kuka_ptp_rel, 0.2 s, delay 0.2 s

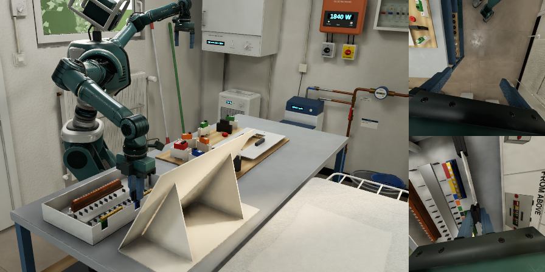R joints 49 108 -79 69 -67 68 -90, 191 -733 81, 0 0 -100, 74 -67 0, 17. L joints 139 52 -114 82 -63 109 -117, 447 343 392, 0 0 -100, -57 82 0, 110. Torso joints 426. Base. Camera 210 -1740 624, 16 93 -34, 99 -16 4

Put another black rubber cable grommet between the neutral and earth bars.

R: PTP_REL {A1 -0.03, A2 -0.08, A3 -0.17, A4 0.01, A5 0.06, A6 -0.22, A7 0.01}
R: GRIP(8.7)
